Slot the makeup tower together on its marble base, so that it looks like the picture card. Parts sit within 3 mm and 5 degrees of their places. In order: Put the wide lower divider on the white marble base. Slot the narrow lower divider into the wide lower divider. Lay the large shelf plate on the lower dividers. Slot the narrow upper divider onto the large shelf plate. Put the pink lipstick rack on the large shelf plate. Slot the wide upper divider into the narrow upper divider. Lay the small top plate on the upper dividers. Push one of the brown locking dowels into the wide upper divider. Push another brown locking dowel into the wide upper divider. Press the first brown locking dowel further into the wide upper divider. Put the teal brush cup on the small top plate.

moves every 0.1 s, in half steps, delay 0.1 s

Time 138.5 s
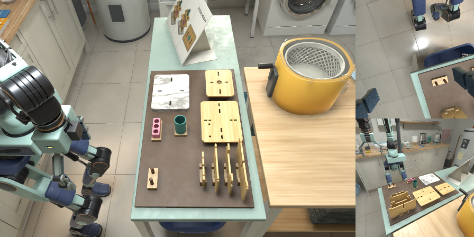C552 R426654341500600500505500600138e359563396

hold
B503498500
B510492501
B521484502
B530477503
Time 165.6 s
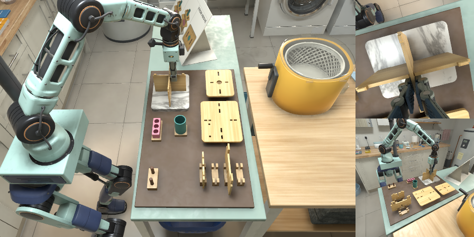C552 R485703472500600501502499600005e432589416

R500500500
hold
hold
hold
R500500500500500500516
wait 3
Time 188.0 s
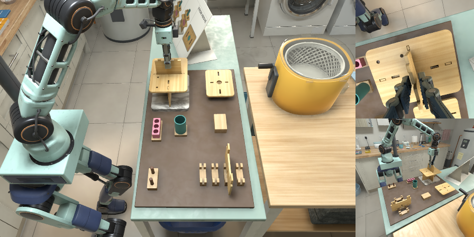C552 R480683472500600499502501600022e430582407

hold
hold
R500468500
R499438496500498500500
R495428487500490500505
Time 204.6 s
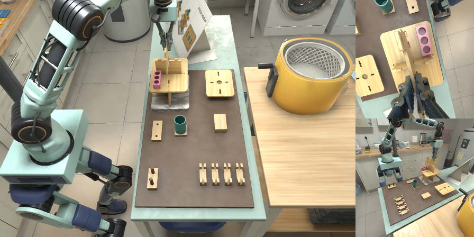C552 R480665476499600499400500503005e435584402

hold
R500504500
R498526500
R498550500
R500560498
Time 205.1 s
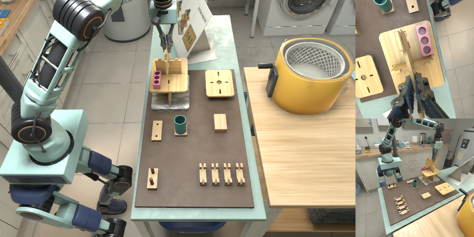C552 R479669477499600499400499503005e435585403

R500556498
R498544498
R498532500
R500522500
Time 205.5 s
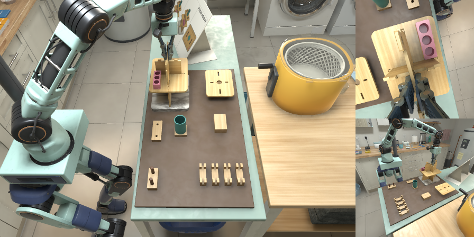C552 R479680476500600499400500502005e438587403

R500518500
hold
hold
R500504498498500500516
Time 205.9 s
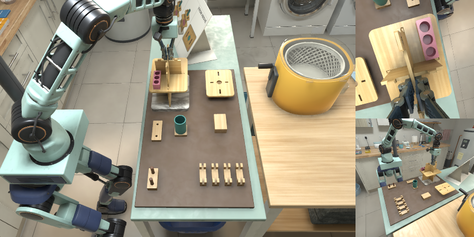C552 R479682477500600499400500502005e438588403

hold
hold
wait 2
R500502500500500500500
hold
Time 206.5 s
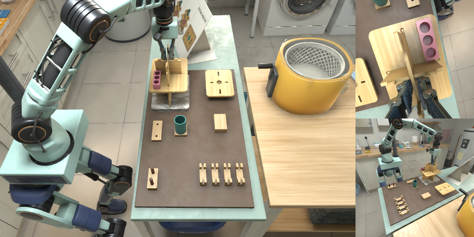C552 R479683476500600499400500502017e438588404

hold
hold
hold
R500470500
R502438500500500500504
